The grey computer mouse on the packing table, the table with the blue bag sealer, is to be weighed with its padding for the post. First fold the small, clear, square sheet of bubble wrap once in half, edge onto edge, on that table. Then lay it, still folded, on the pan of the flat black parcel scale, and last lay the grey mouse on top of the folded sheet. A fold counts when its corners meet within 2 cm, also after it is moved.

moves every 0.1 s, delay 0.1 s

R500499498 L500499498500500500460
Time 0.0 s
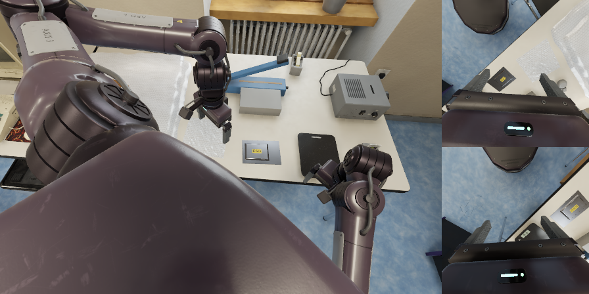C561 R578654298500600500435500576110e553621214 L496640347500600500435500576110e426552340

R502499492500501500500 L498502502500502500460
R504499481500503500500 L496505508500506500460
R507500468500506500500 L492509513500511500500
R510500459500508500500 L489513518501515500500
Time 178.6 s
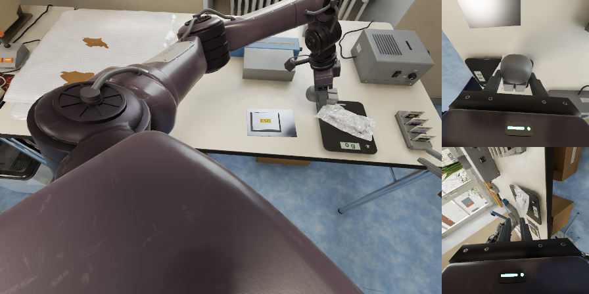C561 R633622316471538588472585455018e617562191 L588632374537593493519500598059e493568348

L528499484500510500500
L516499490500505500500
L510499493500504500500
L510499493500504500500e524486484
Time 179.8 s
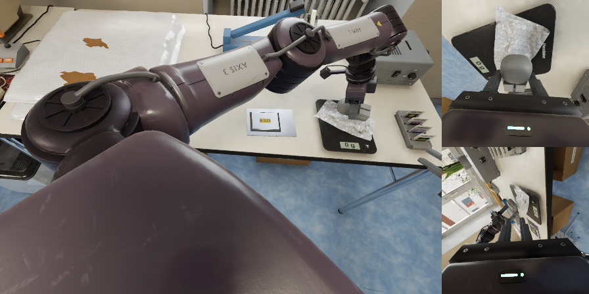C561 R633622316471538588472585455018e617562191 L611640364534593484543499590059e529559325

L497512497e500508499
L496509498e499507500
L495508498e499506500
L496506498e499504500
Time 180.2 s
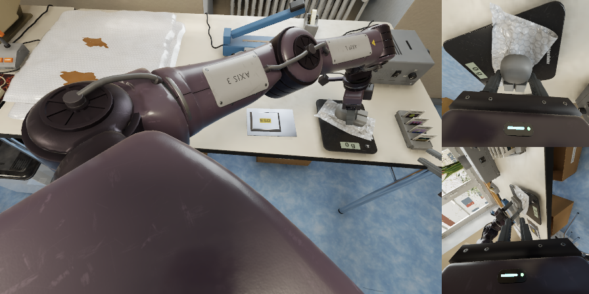C561 R633621316471538588472585455018e617562191 L612645364534593484543500590059e528561325

L496504499e499503501
L496502499e499503500
L496501498e500502501
Le500502499
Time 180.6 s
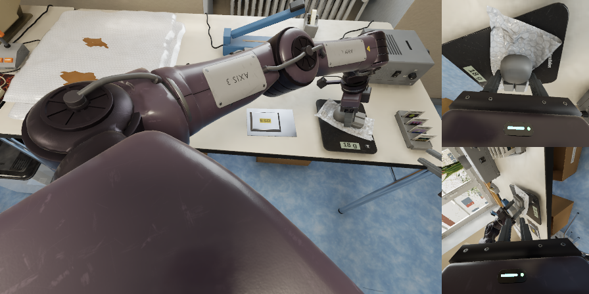C561 R633622316471538588472585455018e617562191 L612647364534593484543500590059e527561326

hold
hold
hold
hold
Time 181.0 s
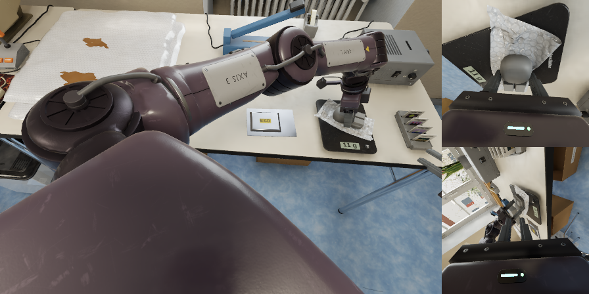C561 R633622316471538588472585455018e617562191 L612647364534593484543500590059e527561327

L496499499
L496500498500501500515
L496500498
hold
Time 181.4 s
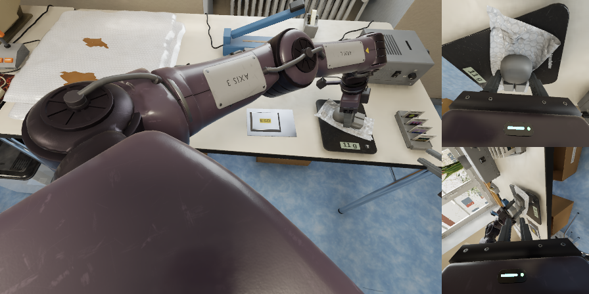C561 R633622316471538588472585455018e617562191 L612648364534593484544500590059e528562326

hold
hold
hold
L496497498
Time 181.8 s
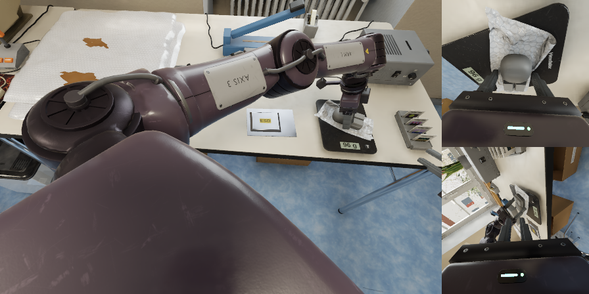C561 R633622316471538588472585455018e617562191 L612648364534593484544500590074e528562326

L496486498
L494474500
L483467506500499500500
L472466511
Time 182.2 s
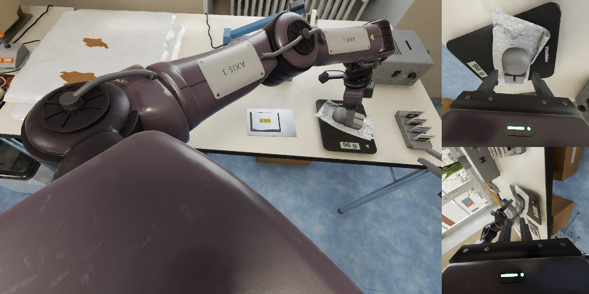C561 R633622316471538588472585455018e617562192 L609639365534593484544499590074e522554333

L462474517
L454486522e461485529
L452492524e462487523
L454493523e466492519
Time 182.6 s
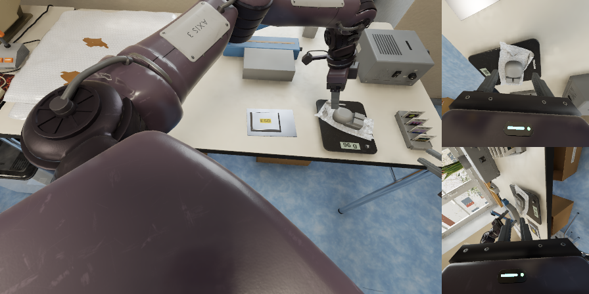C561 R633621316471538588472585455018e617562191 L591630374534593484543499590074e503545347

L460493520
L466493517
L474495512
L482497508
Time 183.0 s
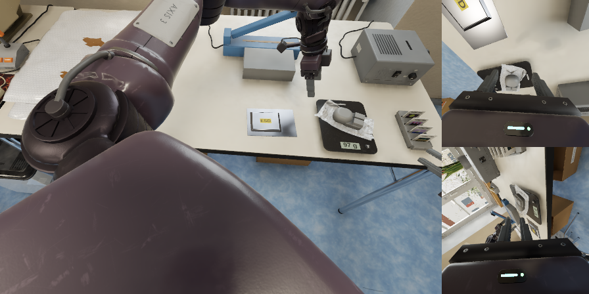C561 R633621316471538588472585455018e617562191 L576628382534593484543499590074e491543352

L490498504
hold
hold
hold
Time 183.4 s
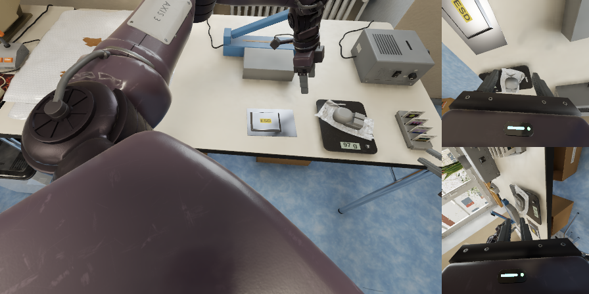C561 R633622316471538588472585455018e617562191 L574627384534593484543500590074e489542352

hold
hold
L498500499
hold
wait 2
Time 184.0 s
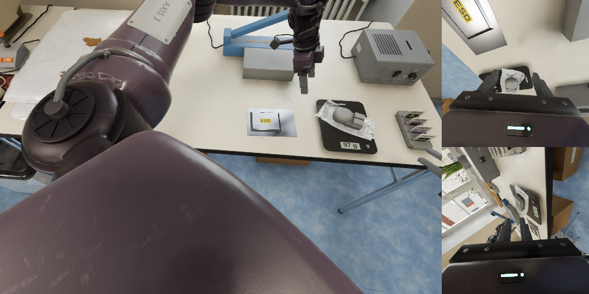C561 R633621316471538588472585455018e617562191 L574628384534593484543500590074e489542352

hold
hold
hold
hold
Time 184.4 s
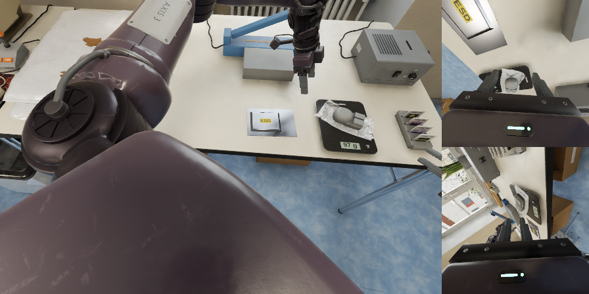C561 R633621316471538588472585455018e617562191 L574628384534593484543500590074e489542352

hold
hold
hold
hold
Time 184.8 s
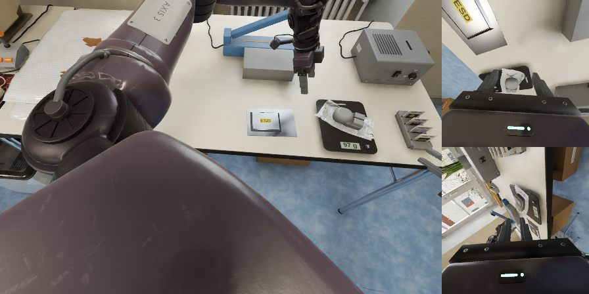C561 R633621316471538588472585455018e617562191 L574628384534593484543500590074e489542352

done
